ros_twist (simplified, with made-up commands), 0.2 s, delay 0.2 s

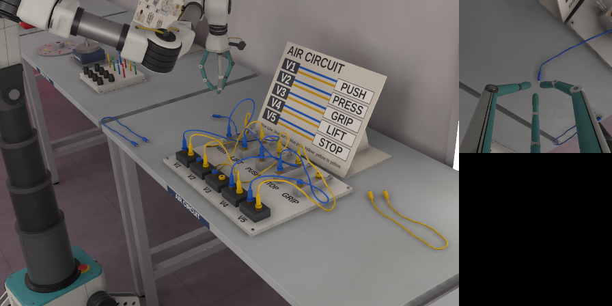R 625 -228 102, 0 14 -99, -100 0 0, 23, tips 0 -18 199, 15 9 199, -15 9 200. Base. Camera -545 -1766 902, 54 69 -48, 76 -64 -7

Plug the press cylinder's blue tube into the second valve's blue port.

twist: {linear: {x: -0.010, y: -0.004, z: -0.085}, angular: {x: -0.02, y: -0.03, z: 0.59}}
gripper: {position: 0.000}
thumb: {thumb_x: 0.000, thumb_y: 0.040, thumb_z: -0.014}
index: {index_x: -0.052, index_y: -0.032, index_z: -0.018}
middle: {middle_x: 0.054, middle_y: -0.031, middle_z: -0.020}
cmd_vel: {linear: {x: 0.000, y: 0.000}, angular: {z: 0.00}}
